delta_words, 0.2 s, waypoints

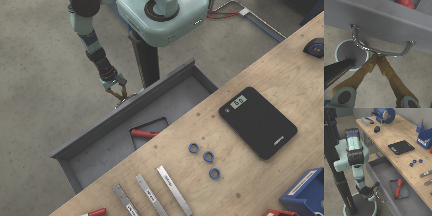R -198 736 364, 25 91 -32, -80 0 -61, 0. Camera 783, -3 92 39, 100 3 0

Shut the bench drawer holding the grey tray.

R right 18 down 3 near 25 tipnear 2 tipright 1
